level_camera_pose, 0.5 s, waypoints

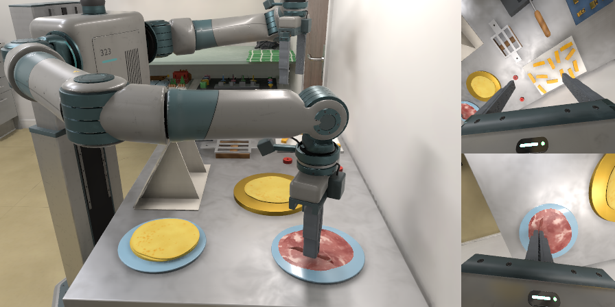R 136 444 569, 2 100 3, 46 -3 89, 2. L 176 257 1140, 0 100 0, 46 0 89, 128. Camera 478, -1 41 91, 100 2 0
R534611392502600503546497589002 L544564535500600500546500589128

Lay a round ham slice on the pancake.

R536581406500600500546500589004
